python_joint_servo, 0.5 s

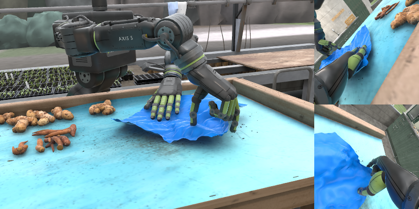R joints 90 41 -84 39 95 -64 -18, 662 -410 943, -11 -2 -99, 96 24 -11, 49, tips 15 3 124, 15 91 126, 6 43 74, -10 40 66, -21 40 59. L joints 77 -5 -91 72 72 -37 6, 452 -256 867, 6 -21 -98, -25 94 -22, 30, tips 55 -104 74, 26 -142 98, 4 -154 101, -17 -143 99, -39 -123 85. Torso joints 376. Camera 843 -971 1181, -48 82 -31, 87 49 -5
right.servo_j([1.564, 0.716, -1.460, 0.681, 1.650, -1.122, -0.309])
right.gripper.move(0.049)
right.move_thumb(0.015, 0.003, 0.124)
right.move_index(0.015, 0.091, 0.126)
right.move_middle(0.006, 0.043, 0.074)
right.move_ring(-0.010, 0.040, 0.066)
right.move_little(-0.021, 0.040, 0.059)
left.servo_j([1.338, -0.093, -1.593, 1.260, 1.265, -0.638, 0.096])
left.gripper.move(0.030)
left.move_thumb(0.055, -0.104, 0.074)
left.move_index(0.026, -0.142, 0.098)
left.move_middle(0.004, -0.154, 0.101)
left.move_ring(-0.017, -0.143, 0.099)
left.move_little(-0.039, -0.123, 0.085)
torso.move(0.376)

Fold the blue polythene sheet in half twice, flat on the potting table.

right.servo_j([1.566, 0.737, -1.463, 0.717, 1.642, -1.131, -0.292])
right.gripper.move(0.070)
right.move_thumb(0.015, -0.012, 0.123)
right.move_index(0.015, 0.105, 0.124)
left.servo_j([1.339, -0.096, -1.593, 1.256, 1.269, -0.642, 0.093])
left.gripper.move(0.029)
left.move_thumb(0.055, -0.103, 0.075)
left.move_index(0.027, -0.141, 0.100)
left.move_middle(0.004, -0.154, 0.102)
left.move_ring(-0.018, -0.143, 0.099)
left.move_little(-0.039, -0.122, 0.086)
